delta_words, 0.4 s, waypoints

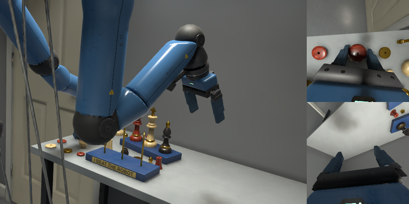R 171 187 869, 35 89 29, -59 -3 81, 94. L -281 449 1357, -32 88 34, 74 0 68, 55. Base. Camera 467, 2 19 98, 99 -10 0

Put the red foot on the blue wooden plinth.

R right 0 L right 3 up 21 near 3 tipaway 0 close 10
